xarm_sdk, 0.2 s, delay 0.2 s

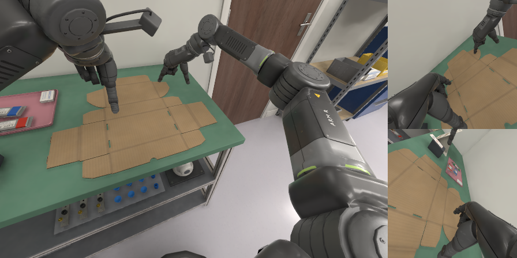R 666 -300 115, 22 -2 -98, 40 91 8, 68, tips 15 -11 123, 15 102 125, 6 43 74, -10 40 66, -21 39 59. L 520 -67 209, 2 2 -100, -99 14 -2, 69, tips 15 11 123, 15 -102 125, 6 -43 74, -9 -40 67, -21 -39 60. Base. Head -32 38. Camera 151 -48 441, 56 -41 -72, -52 -85 9
right.set_servo_cartesian([666.3, -300.4, 114.8, 175.6, 11.8, 155.3])
right.set_gripper_position(605)
right.move_thumb(15.2, -10.7, 123.5)
right.move_index(15.1, 101.8, 125.0)
right.move_middle(6.1, 43.5, 74.4)
right.move_ring(-10.1, 40.3, 65.8)
right.move_little(-21.4, 39.3, 59.5)
left.set_servo_cartesian([519.9, -66.6, 209.5, -178.9, 1.2, -98.3])
left.set_gripper_position(607)
left.move_thumb(15.2, 10.7, 123.5)
left.move_index(15.1, -102.2, 124.9)
left.move_middle(6.2, -43.5, 74.4)
left.move_ring(-9.5, -40.4, 66.6)
left.move_little(-21.4, -39.2, 59.5)
base.move(0.0, 0.0, 0.0)
head.move(-31.6, 38.0)

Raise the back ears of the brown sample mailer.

right.set_servo_cartesian([671.4, -306.6, 79.0, 175.6, 11.8, 155.3])
right.set_gripper_position(493)
right.move_thumb(15.2, -0.7, 124.5)
right.move_index(15.1, 94.9, 125.6)
right.move_middle(6.1, 43.5, 73.4)
right.move_ring(-10.1, 40.2, 66.6)
right.move_little(-20.9, 39.3, 59.7)
left.set_servo_cartesian([609.3, -24.8, 168.2, -175.6, 5.9, -132.4])
left.set_gripper_position(497)
left.move_thumb(15.1, 0.5, 124.8)
left.move_index(15.1, -96.4, 125.7)
left.move_middle(6.2, -43.5, 74.1)
left.move_ring(-10.5, -40.4, 66.4)
left.move_little(-20.9, -39.2, 59.8)
base.move(0.1, 0.2, 0.0)
